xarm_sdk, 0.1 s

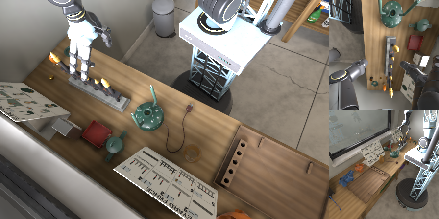R 534 -231 390, 1 0 -100, 98 22 1, 89, tips 0 -57 176, 30 125 157, 0 55 178, -30 123 158. Base. Camera 681 312 974, -22 -28 -93, -68 73 -6
arm.set_servo_cartesian([533.7, -230.9, 390.1, 179.6, 0.0, 102.5])
arm.set_gripper_position(497)
arm.move_thumb(0.0, -57.4, 176.1)
arm.move_index(30.3, 124.7, 156.8)
arm.move_middle(0.0, 54.8, 178.4)
arm.move_ring(-30.3, 123.3, 158.4)
base.move(0.0, 0.0, 0.0)

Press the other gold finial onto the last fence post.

arm.set_servo_cartesian([526.0, -234.1, 394.4, 179.9, -0.1, 102.7])
arm.set_gripper_position(501)
arm.move_thumb(0.0, -57.6, 176.1)
arm.move_index(30.3, 124.6, 156.9)
arm.move_middle(0.0, 55.0, 178.4)
arm.move_ring(-30.3, 125.5, 156.4)
